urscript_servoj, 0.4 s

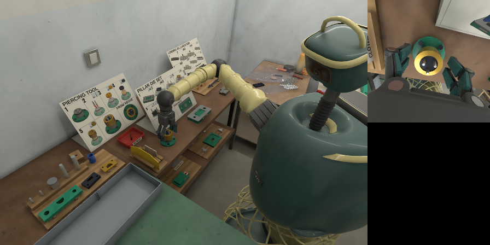R joints 139 89 42 131 92 90 94, 496 -450 58, 0 1 -100, -80 -60 0, 84. Torso joints 529. Base. Camera 605 436 866, -17 -76 -63, -98 22 0
servoj([2.4340, 1.5527, 0.7308, 2.2819, 1.6011, 1.5779, 1.6473])
rq_move(63)
set_torso([0.529])
set_base([0.000, 0.000, 0.0000])

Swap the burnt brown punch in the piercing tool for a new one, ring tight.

servoj([2.4816, 1.5481, 0.7728, 2.2762, 1.6622, 1.6416, 1.6480])
set_base([0.000, 0.000, -0.0003])
